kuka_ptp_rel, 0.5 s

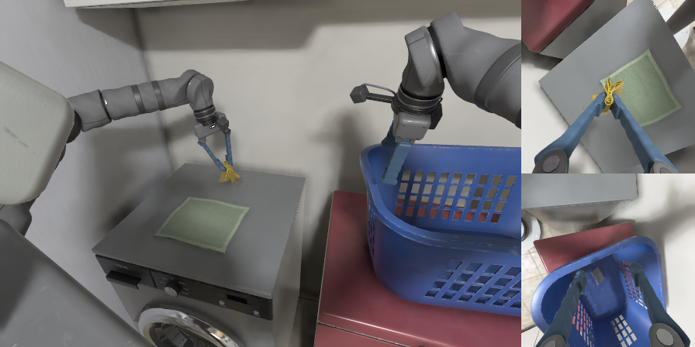R joints 114 38 -95 90 -114 97 -80, 640 -174 330, 39 12 -91, 89 19 40, 90. L joints 105 48 -100 82 -103 99 -117, 617 284 204, 8 -21 -98, -86 48 -17, 6. Camera 73 -205 620, 71 46 -53, 52 -85 -5

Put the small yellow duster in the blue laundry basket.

R: PTP_REL {A1 -9.16, A2 0.01, A3 10.87, A4 4.72, A5 11.16, A6 -6.87, A7 12.79}
R: GRIP(96.9)
L: PTP_REL {A1 -2.73, A2 4.00, A3 9.56, A4 10.85, A5 10.40, A6 -2.99, A7 24.40}
L: GRIP(0.0)
